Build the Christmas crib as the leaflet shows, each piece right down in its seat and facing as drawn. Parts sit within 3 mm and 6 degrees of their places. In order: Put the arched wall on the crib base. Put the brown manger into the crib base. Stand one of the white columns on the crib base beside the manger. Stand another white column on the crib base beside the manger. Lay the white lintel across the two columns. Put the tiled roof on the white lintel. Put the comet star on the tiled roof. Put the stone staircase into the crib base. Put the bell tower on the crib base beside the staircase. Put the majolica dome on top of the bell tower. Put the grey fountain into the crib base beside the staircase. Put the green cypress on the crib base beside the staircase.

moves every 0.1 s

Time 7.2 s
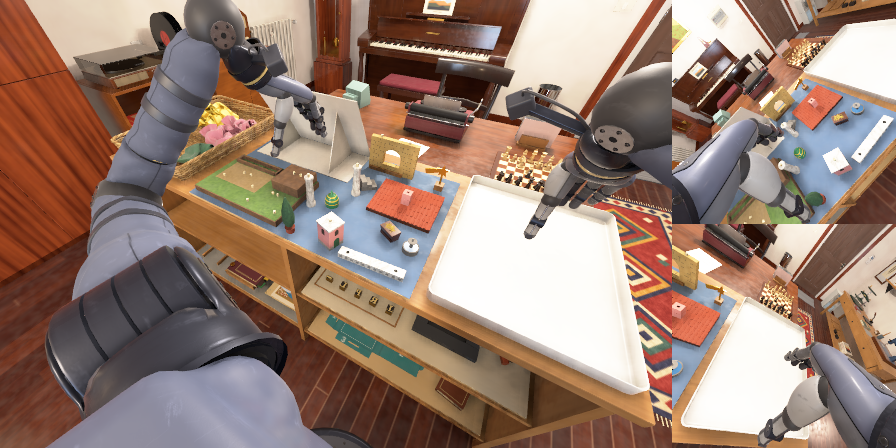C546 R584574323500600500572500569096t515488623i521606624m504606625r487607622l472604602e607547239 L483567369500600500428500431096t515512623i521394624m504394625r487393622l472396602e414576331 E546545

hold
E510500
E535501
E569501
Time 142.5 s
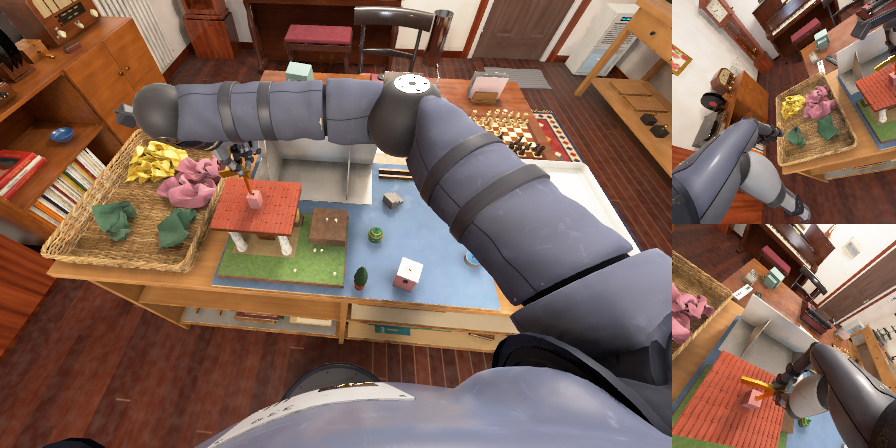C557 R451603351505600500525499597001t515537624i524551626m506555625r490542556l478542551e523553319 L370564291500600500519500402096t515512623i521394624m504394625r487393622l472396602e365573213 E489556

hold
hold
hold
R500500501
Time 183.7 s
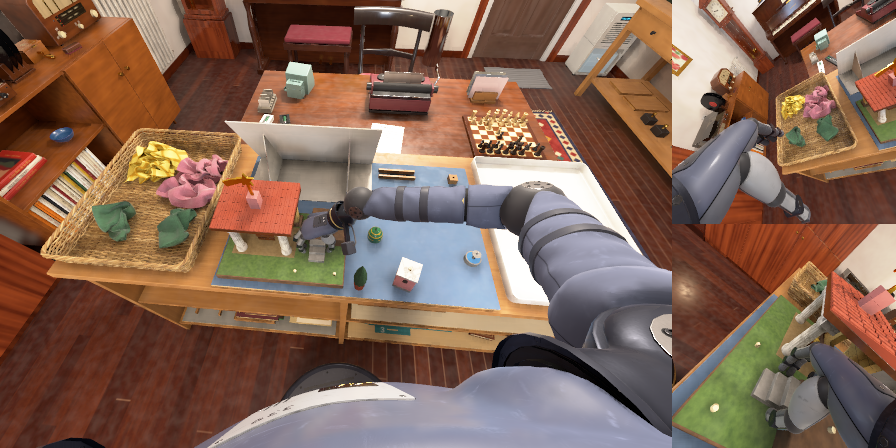C557 R487665335499600500400499508056t515512624i524582626m506582626r490540566l479539559e582590311 L370564291500600500519500402096t515512623i521394624m504394625r487393622l472396602e365573213 E489556

R500494496
R501488493
R502485492
R503485492
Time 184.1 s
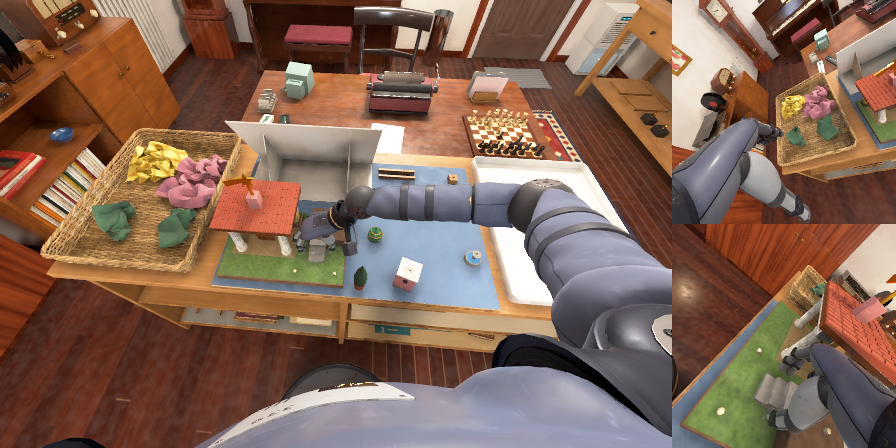C557 R488661332499600501400499509056t515512624i524582626m506582626r490540566l479539559e585588311 L370564291500600500519500402096t515512623i521394624m504394625r487393622l472396602e365573213 E489556

R506486495
R511487497
R513488498
R512489498
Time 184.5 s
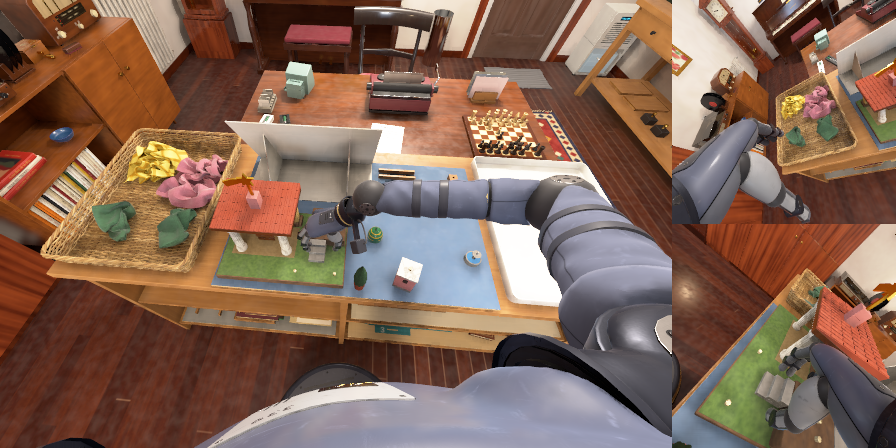C557 R492655331499600501400499509056t515512624i524582626m506582626r490540566l479539559e590585310 L370564291500600500519500402096t515512623i521394624m504394625r487393622l472396602e365573213 E489556

R507493498
R503497499
hold
hold
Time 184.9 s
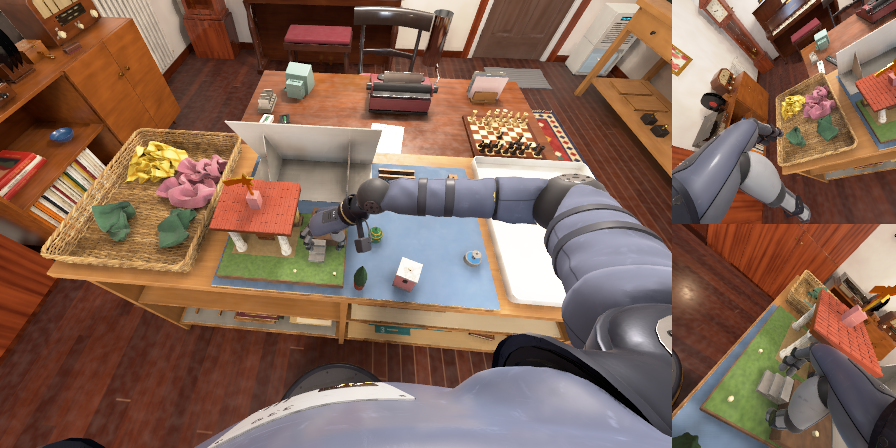C557 R494654330499600500400499508056t515512624i524582626m506582626r490540566l479539559e592584309 L370564291500600500519500402096t515512623i521394624m504394625r487393622l472396602e365573213 E489556

R515493500500503500500t500496500i500504500m500504500
R531486500500505499500t500491500i500509500m500509500
R538482500500506499500
R538482498500506500500
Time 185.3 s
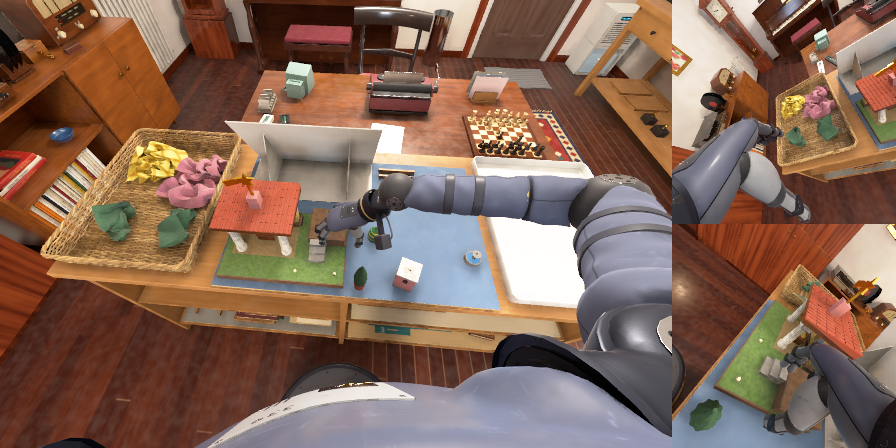C557 R506648330500600501401499516072t515504625i524590626m506590626r490540566l479539559e601580305 L370564291500600500519500402096t515512623i521394624m504394625r487393622l472396602e365573213 E489556

R538486496499506500500t500498500e532482481
R537491493499507499500
R537495489500507499500
R538498486500507500500
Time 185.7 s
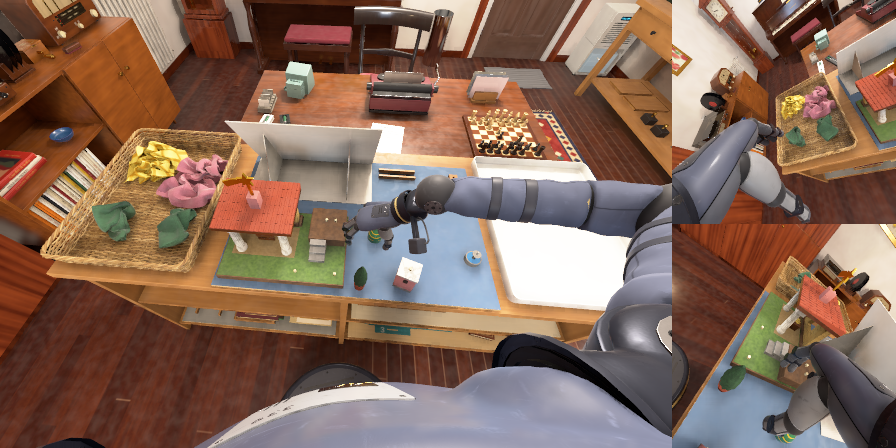C557 R523644326500600501403500526074t515502625i524591626m506591626r490540566l479539559e615573295 L370564291500600500519500402096t515512623i521394624m504394625r487393622l472396602e365573212 E489556

R539498486500507500500
R538499486499507500500
R537501485499507500500
R535505484500507500500
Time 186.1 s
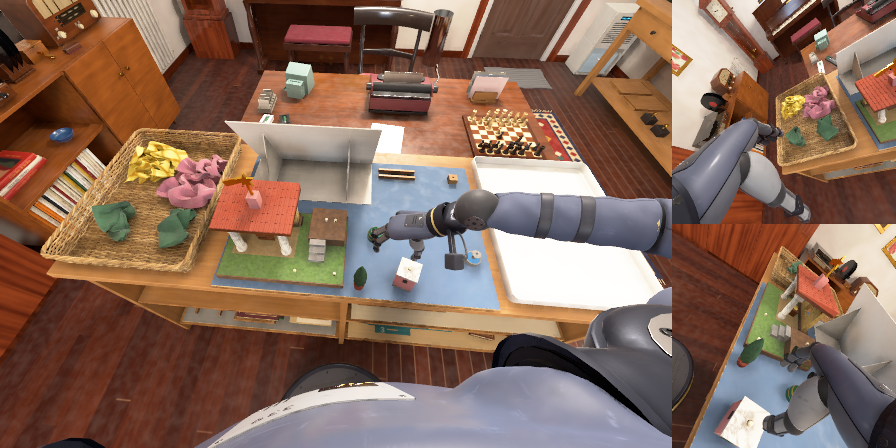C557 R539644320500600500407500536074t515502625i524591626m506591626r490540566l479539559e626567281 L370564291500600500519500402096t515512623i521394624m504394625r487393622l472396602e365573213 E489556

R529513484500506500500
R522519486500504500500
R513514492
R504505497
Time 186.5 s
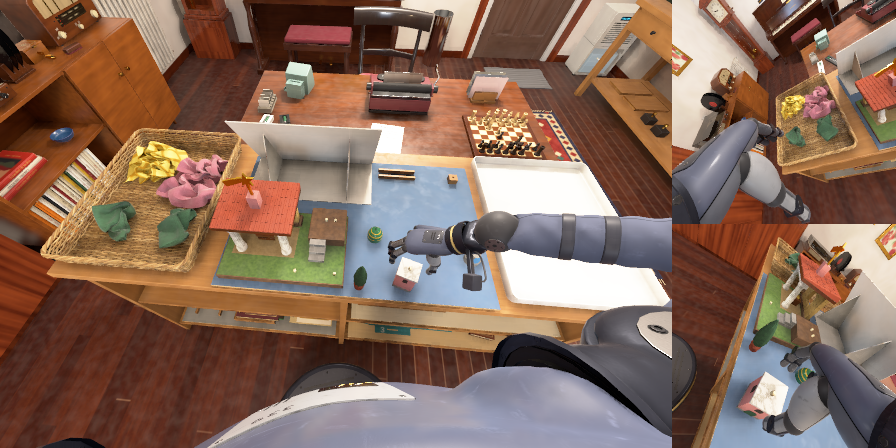C557 R547650315499600501409499541074t515502625i524591626m506591626r490540566l479539559e630563273 L370564291500600500519500402096t515512623i521394624m504394625r487393622l472396602e365573213 E489556

hold
hold
R500500500
hold
R501504500
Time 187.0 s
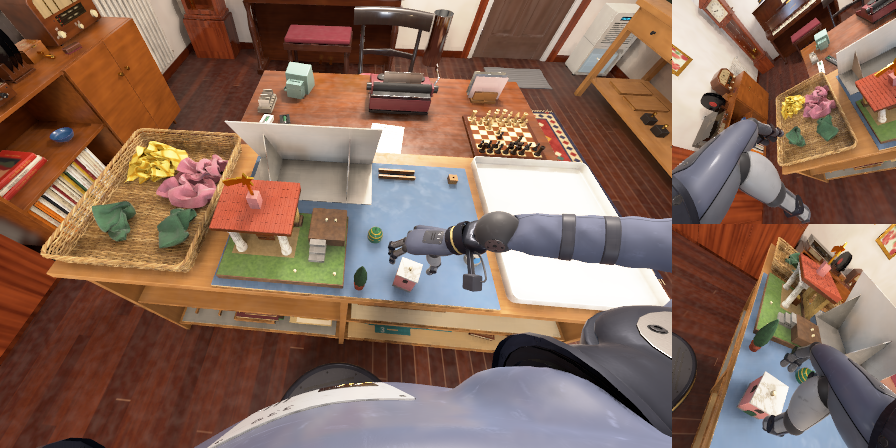C557 R547650315500600501409499541074t515502625i524591626m506591626r490540566l479539559e631563273 L370564291500600500519500402096t515512623i521394624m504394625r487393622l472396602e365573213 E489556

R501510501500501500500
R501514501
R501516501
R501515501
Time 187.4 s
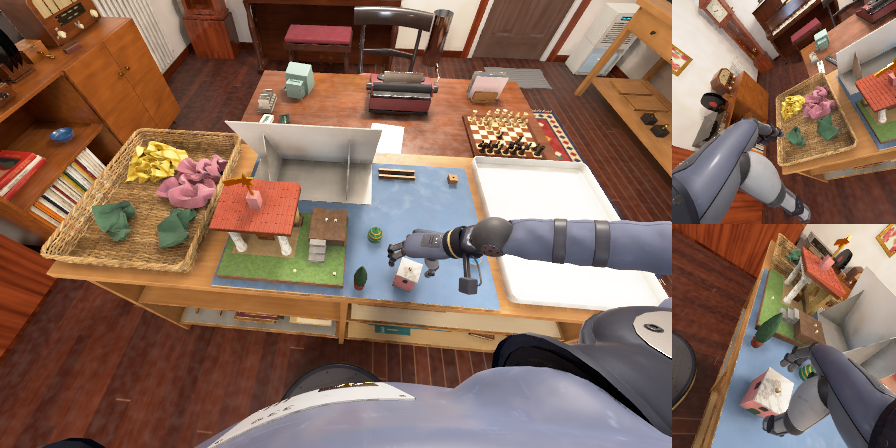C557 R547655316500600501409499541074t515502625i524591626m506591626r490540566l479539559e630566275 L370564291500600500519500402096t515512623i521394624m504394625r487393622l472396602e365573213 E489556

R501515500
R500512500
R500506500
hold
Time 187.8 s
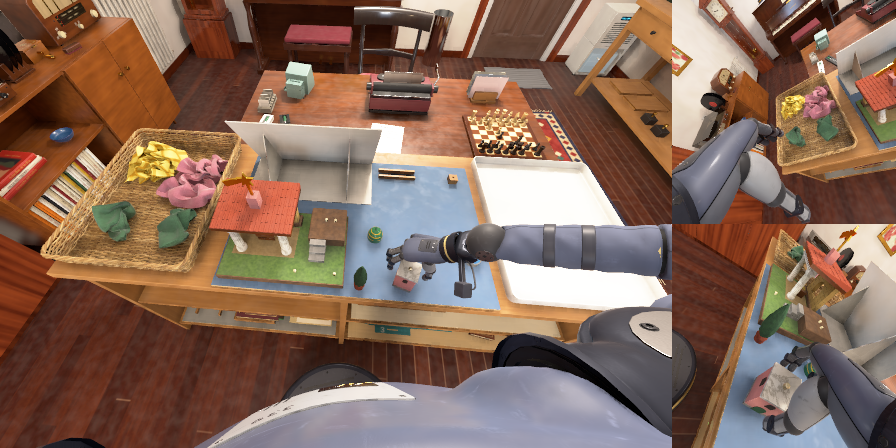C557 R547660316500600501409499541074t515502625i524591626m506591626r490540566l479539559e629568276 L370564291500600500519500402096t515512623i521394624m504394625r487393622l472396602e365573213 E489556

hold
Rt500504500i500498500m500496500
Ri500497500m500495500
Rt500504500m500495500
Rt500504500i500497500m500495500
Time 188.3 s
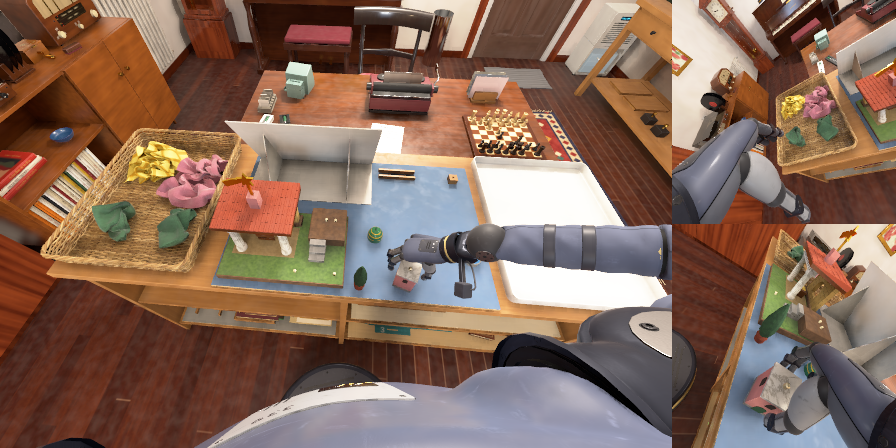C557 R547660316500600501409499541067t515506625i523588626m506586626r490540566l479539559e629568276 L370564291500600500519500402096t515512623i521394624m504394625r487393622l472396602e365573213 E489556

Rt500504500i500497500m500495500
Rt500504500i500497500m500495500
Rt500504500i500497500m500495500
Rt500504500i500497500m500494500
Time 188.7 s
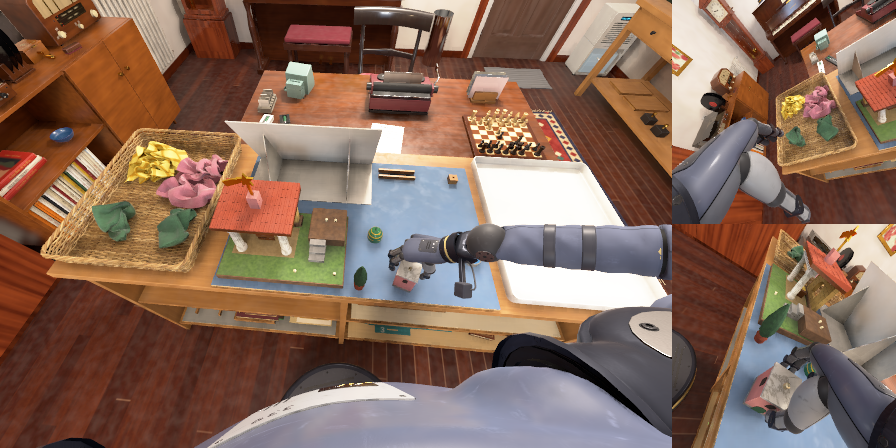C557 R547660316500600501409499542057t515511625i523585626m506580626r490540566l479539559e629568276 L370564291500600500519500402096t515512623i521394624m504394625r487393622l472396602e365573213 E489556

Rt500504500i500497500m500494500
Rt500504500i500496500m500494500
Rt500499500i500496500m500499500
Ri500495500
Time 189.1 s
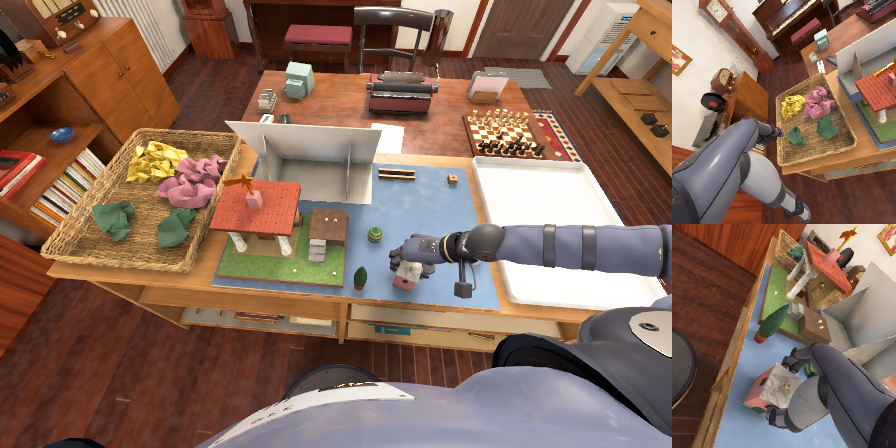C557 R547660316500600501409499542050t515513625i523580626m506576626r490540566l479539559e629568276 L370564291500600500519500402096t515512623i521394624m504394625r487393622l472396602e365573213 E489556

Ri500495500m500500499
Ri500495500
Ri500494500
Ri500494500
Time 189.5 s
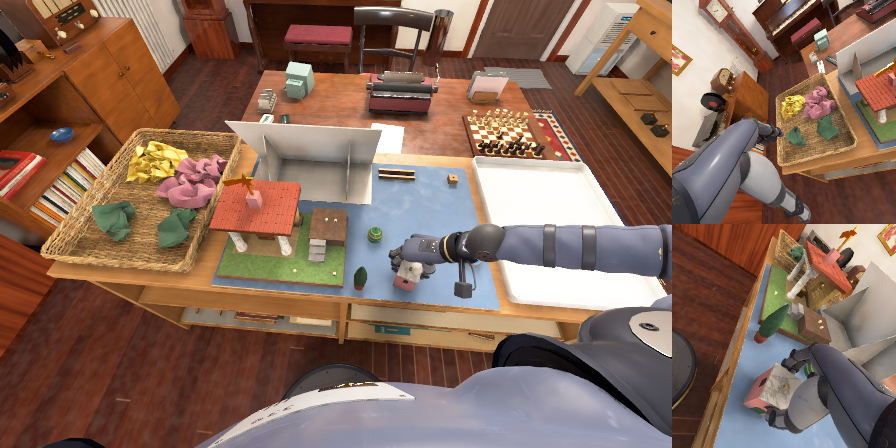C557 R547660316500600501409499542049t515511625i524575626m506576625r490540566l479539559e629568276 L370564291500600500519500402096t515512623i521394624m504394625r487393622l472396602e365573213 E489556

Rt500506499i500497499m500498499
R500498500t501513499i500496499m500495499r500501498l500501498
R500487500t501518498i499494498m500493498r500500497l501500497
R500474500t501515499m500494499r500500497l501500497
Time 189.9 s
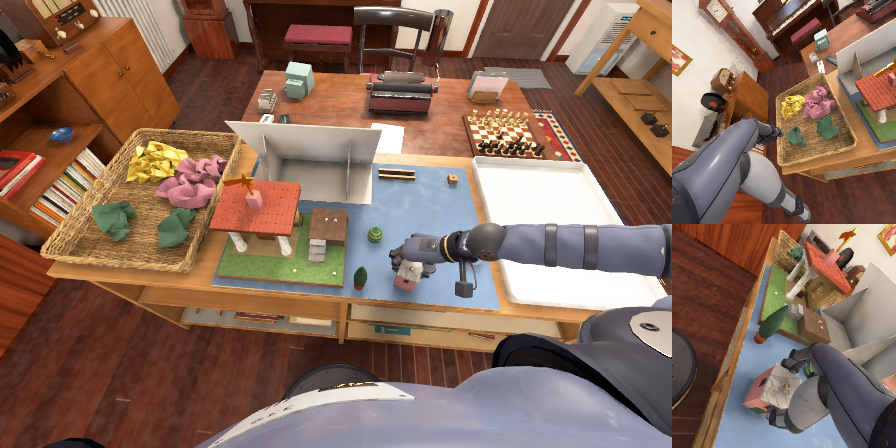C557 R547658316500600501409499542046t515514624i524574626m506575625r490540564l479539557e629567275 L370564291500600500519500402096t515512623i521394624m504394625r487393622l472396602e365573212 E489556

R499468500t501515498i499491498m500492498r500500497l501500498
R498468501t501515498r500500497l500500498
R494472506500503500500r500500497l500500498
R489479510499507500500
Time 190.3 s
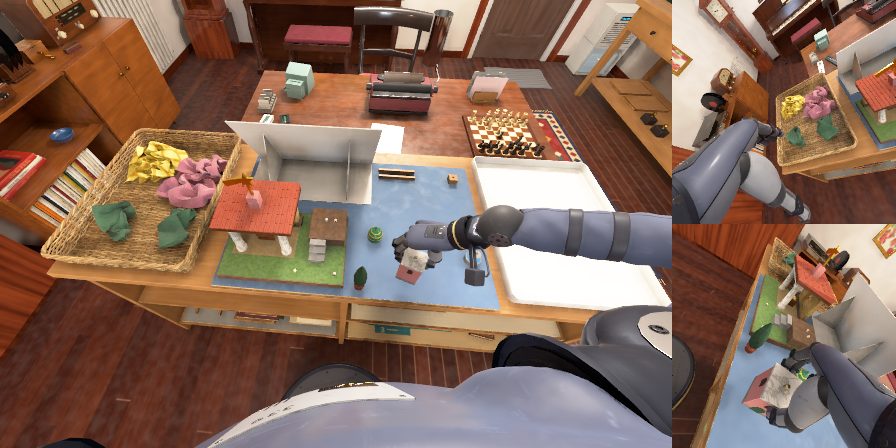C557 R546645317500600501410499543045t515514624i524574625m507574625r490540560l479539555e631562273 L370564291500600500519500402096t515512623i521394624m504394625r487393622l472396602e365573213 E489556

R484486514499511500500r500501497l500501498
R481491517500515500500
R478493519500517500500e488512521
R477493520500517500500r499501498l500501499
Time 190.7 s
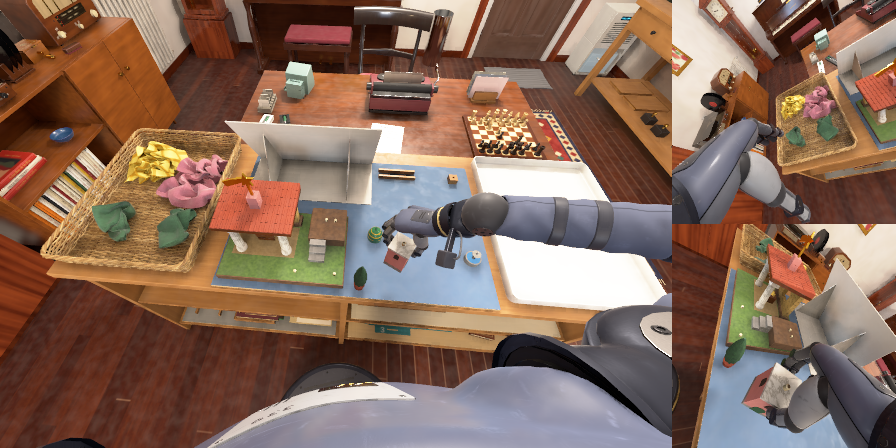C557 R538640324500600500421500561045t515514624i524574625m507574625r490541558l479540553e628566279 L370564291500600500519500402096t515512623i521394624m504394625r487393622l472396602e365573213 E489556

R477492522500516500500
R477492521500516500500
R477493521501517500500r500502499l500501499
R477494521501517500500
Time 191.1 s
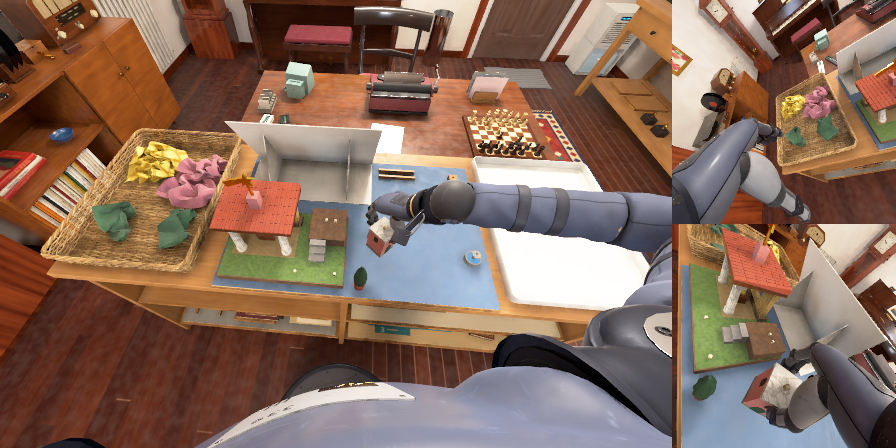C557 R528637333500600500438500578045t515514624i524574625m507574625r490542556l478541551e620574289 L370564291500600500519500402096t515512623i521394624m504394625r487393622l472396602e365573213 E489556

R476496519500517500500
R476498518500517500500
R476500518500517499500e469515524
R476500518501517499500
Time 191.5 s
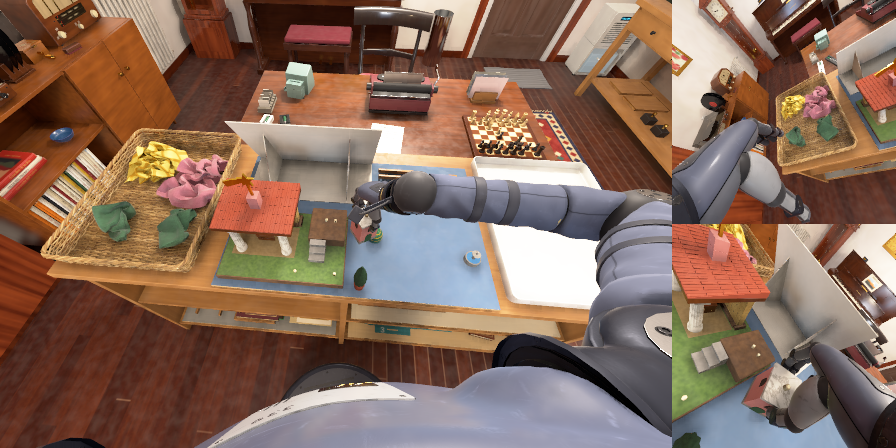C557 R518636342500600500460500592045t515514624i524574625m507574625r490543556l478542551e607581300 L370564291500600500519500402096t515512623i521394624m504394625r487393622l472396602e365573213 E489556

R476500518501516500500
R476501517500516500500
R477501517500517500500
R477501517500517500500
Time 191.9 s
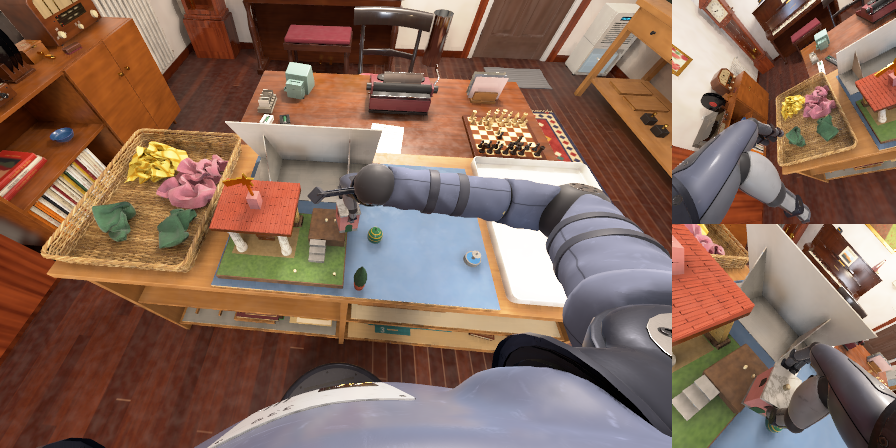C557 R508637350500600500484500599045t515514624i524574625m507574625r490543556l478542551e592587308 L370564291500600500519500402096t515512623i521394624m504394625r487393622l472396602e365573213 E489556

R479500515501517499500
R482501512501516499500
R485508510501511500500e474505507
R487513509500506500500
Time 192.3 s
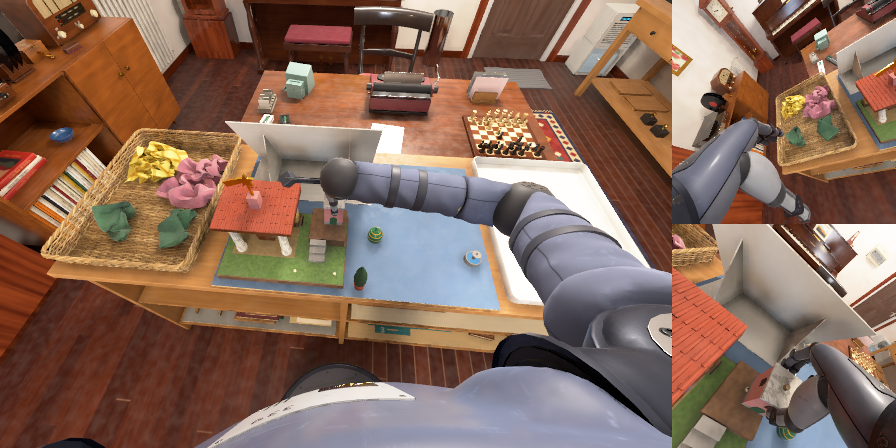C557 R500638355501600500507500600045t515514624i524574625m507574625r490543556l478542551e578591312 L370564291500600500519500402096t515512623i521394624m504394625r487393622l472396602e365573213 E489556

R493509506
R498503502
R500500500
hold
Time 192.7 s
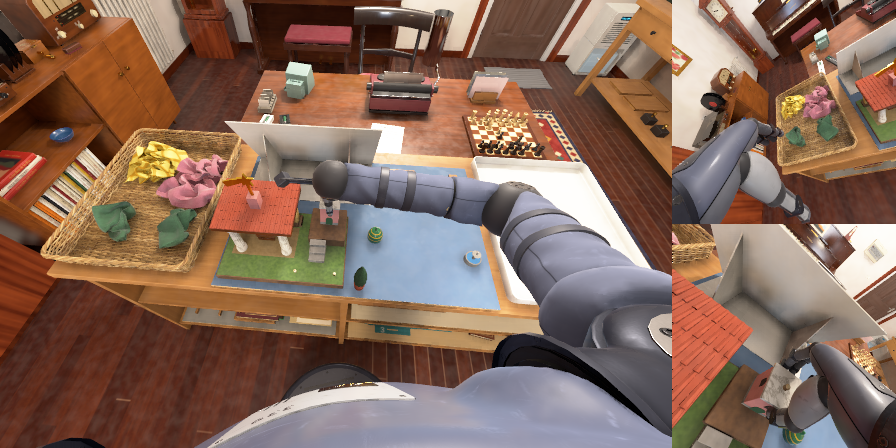C557 R498641357501600500509500600045t515514624i524574625m507574625r490543556l478542551e575592312 L370564291500600500519500402096t515512623i521394624m504394625r487393622l472396602e365573213 E489556

Rt502516498m499492498
R500501500500500499500
R500503499500501498500
R500503499500501498500
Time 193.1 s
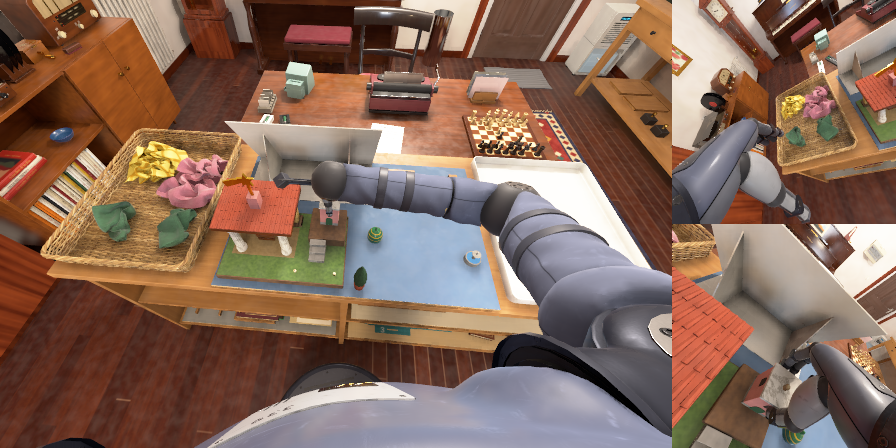C557 R498641357502600500509500600045t516514624i524574625m506574625r490543556l478542551e574592313 L370564291500600500519500402096t515512623i521394624m504394625r487393622l472396602e365573213 E489556

R500502499
R501501499500500499500
hold
hold
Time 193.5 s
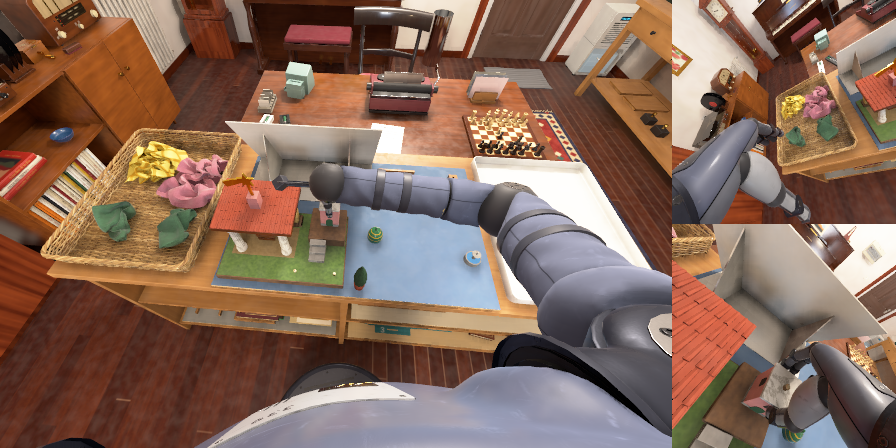C557 R498642357504600500509500600045t516514625i524574625m506574625r490543556l478542551e573592313 L370564291500600500519500402096t515512623i521394624m504394625r487393622l472396602e365573213 E489556

hold
R500500500500499499500
R501501501
R501502501500499500500
hold
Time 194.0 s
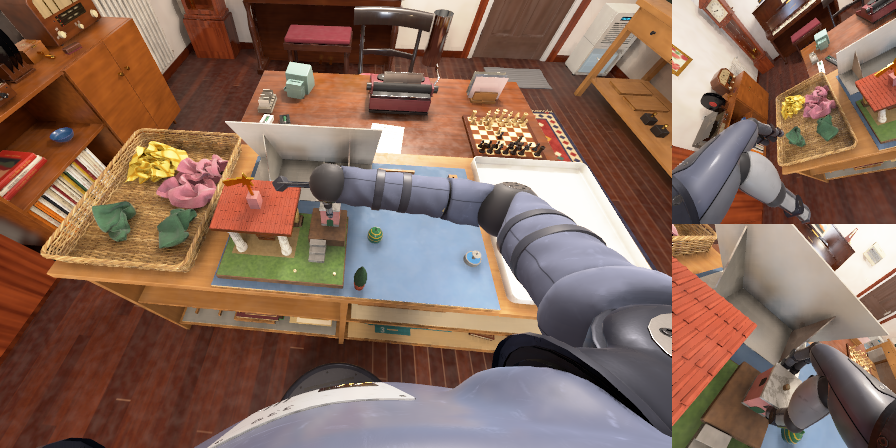C557 R498643357504600500508500600045t516514625i524574625m506574625r490543556l478542551e573592313 L370564291500600500519500402096t515512623i521394624m504394625r487393622l472396602e365573213 E489556

R500502500
R500502500t500516498i499492499
R500502500
R500502500
